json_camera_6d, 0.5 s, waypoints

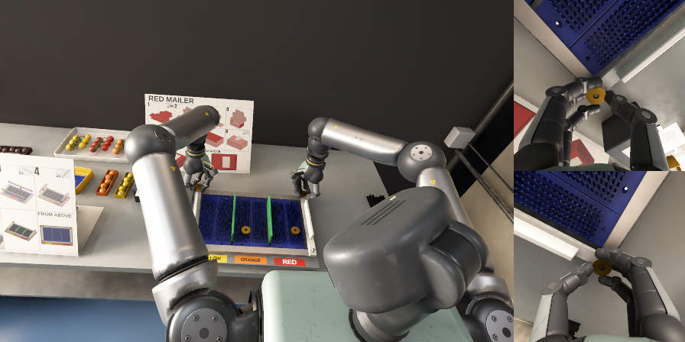R 181 86 1059, -11 77 62, -55 -57 61, 22, tips 0 -16 144, 23 3 141, 0 23 147, -23 4 141. L -218 56 1027, -11 78 62, -67 40 -62, 22, tips 0 15 144, 23 -5 142, 0 -24 147, -23 -4 142. Base. Camera 806, 11 -72 -68
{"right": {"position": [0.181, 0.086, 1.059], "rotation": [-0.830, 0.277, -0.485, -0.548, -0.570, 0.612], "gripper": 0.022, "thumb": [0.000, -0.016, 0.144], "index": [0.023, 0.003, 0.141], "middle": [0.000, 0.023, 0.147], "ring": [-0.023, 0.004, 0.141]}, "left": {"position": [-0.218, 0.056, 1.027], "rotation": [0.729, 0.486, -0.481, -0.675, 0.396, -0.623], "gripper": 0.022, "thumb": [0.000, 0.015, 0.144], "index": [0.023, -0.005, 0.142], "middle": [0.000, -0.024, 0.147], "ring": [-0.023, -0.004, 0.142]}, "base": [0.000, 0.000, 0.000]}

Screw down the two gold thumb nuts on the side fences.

{"right": {"position": [0.177, 0.084, 1.059], "rotation": [-0.956, -0.249, 0.153, 0.274, -0.580, 0.767], "gripper": 0.007, "thumb": [0.000, -0.004, 0.138], "index": [0.023, 0.008, 0.144], "middle": [0.000, 0.004, 0.141], "ring": [-0.023, 0.009, 0.144]}, "left": {"position": [-0.215, 0.054, 1.030], "rotation": [-0.047, 0.614, -0.788, -0.993, -0.116, -0.031], "gripper": 0.007, "thumb": [0.000, 0.008, 0.141], "index": [0.023, -0.011, 0.144], "middle": [0.000, -0.007, 0.142], "ring": [-0.023, -0.010, 0.144]}, "base": [0.000, 0.000, 0.000]}
